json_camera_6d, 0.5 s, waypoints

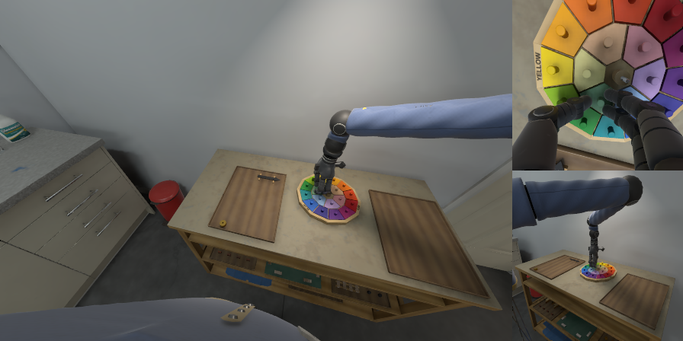R 312 82 859, -1 71 70, 3 70 -71, 18, tips 0 -21 176, 15 20 178, -15 19 178. Base. Camera 713, 0 -71 -70
{"arm": {"position": [0.312, 0.082, 0.859], "rotation": [1.000, -0.017, 0.024, 0.029, 0.700, -0.714], "gripper": 0.018, "thumb": [0.000, -0.021, 0.176], "index": [0.015, 0.020, 0.178], "middle": [-0.015, 0.019, 0.178]}, "base": [0.000, 0.000, 0.000]}

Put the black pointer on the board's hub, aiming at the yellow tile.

{"arm": {"position": [0.311, 0.071, 0.847], "rotation": [1.000, -0.016, 0.025, 0.029, 0.700, -0.714], "gripper": 0.011, "thumb": [0.000, -0.017, 0.175], "index": [0.015, 0.017, 0.177], "middle": [-0.015, 0.015, 0.177]}, "base": [0.000, 0.000, 0.000]}
